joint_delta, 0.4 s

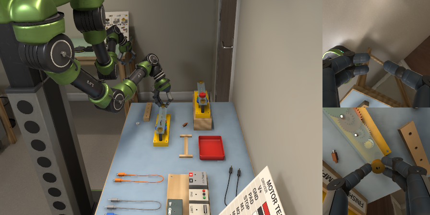R joints -66 34 69 -41 -102 -94, 376 283 99, 0 1 -100, -88 48 0, 17, tips 0 -16 145, 12 18 146, -12 18 147. L joints 95 22 94 35 -95 127, 100 759 142, 0 0 -100, 85 53 0, 22, tips 0 20 130, 12 -19 130, -12 -19 131. Torso joints 596. Base. Camera 499 -1005 851, -9 85 -51, 100 7 -5

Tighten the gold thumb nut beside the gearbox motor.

R505542426515406668485t500507498i500493498m500493498 L500500499500500500501t500500500i500500500m500500500 B500500500
